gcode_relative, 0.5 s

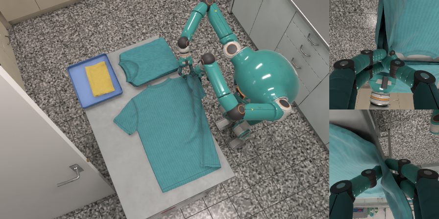R 394 -262 59, 16 55 -82, -97 25 -2, 0, tips 0 -8 143, 12 9 145, -12 8 145. L 380 -173 222, 1 -24 -97, 100 -5 2, 0, tips 0 5 143, 12 -5 145, -12 -6 146. Base. Camera 974 546 1794, -18 -36 -92, -88 47 -1

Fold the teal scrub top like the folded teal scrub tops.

T1 G91 G1 X15.7 Y-2.2 Z3.8 A-2.2 B12.7 C0.8 S0.0
T2 G91 G1 X35.9 Y-1.8 Z-2.1 A1.3 B3.7 C-0.6 S0.0
